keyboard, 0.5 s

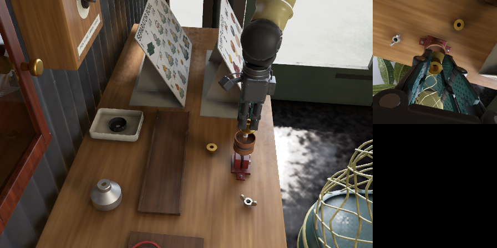R 167 626 698, 0 100 -1, 9 1 100, 20. Base. Camera 1585, 1 68 74, 100 -1 0

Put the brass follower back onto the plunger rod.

> f15 x8
